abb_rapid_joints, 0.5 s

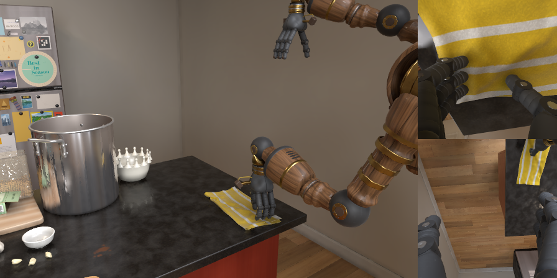R joints 111 -21 6 8 -116 -67, 667 15 1461, 0 0 -100, 0 100 0, 126, tips 0 -75 145, 23 74 147, 0 74 147, -23 74 147. L joints 17 7 91 7 -108 162, 542 279 935, 1 -1 -100, 95 -31 2, 51, tips 0 34 144, 23 -33 146, 0 -34 147, -23 -34 147. Torso joints 908. Camera -248 1031 1514, 79 -54 -28, -56 -83 0
T_ROB_R: MoveAbsJ [111.4,-21.0,6.2,8.4,-116.1,-66.6], vmax, fine, tool0;
T_ROB_R: g_MoveTo 126.1;
T_ROB_R: Set_thumb [0.0,-75.3,145.1];
T_ROB_R: Set_index [23.0,73.6,146.7];
T_ROB_R: Set_middle [0.0,73.6,146.7];
T_ROB_R: Set_ring [-23.0,73.6,146.7];
T_ROB_L: MoveAbsJ [17.1,6.6,91.3,7.1,-107.6,162.5], vmax, fine, tool0;
T_ROB_L: g_MoveTo 50.5;
T_ROB_L: Set_thumb [0.0,34.5,144.5];
T_ROB_L: Set_index [23.0,-33.3,146.5];
T_ROB_L: Set_middle [0.0,-33.8,146.9];
T_ROB_L: Set_ring [-23.0,-33.9,146.9];
Set_torso [908.5];

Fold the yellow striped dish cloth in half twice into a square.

T_ROB_R: MoveAbsJ [111.4,-21.0,6.1,8.4,-116.1,-66.6], vmax, fine, tool0;
T_ROB_L: MoveAbsJ [17.9,7.0,93.7,7.5,-110.7,162.8], vmax, fine, tool0;
T_ROB_L: g_MoveTo 53.2;
T_ROB_L: Set_thumb [0.0,36.4,144.5];
T_ROB_L: Set_index [23.0,-34.3,146.4];
T_ROB_L: Set_middle [0.0,-34.0,147.3];
T_ROB_L: Set_ring [-23.0,-34.2,147.3];
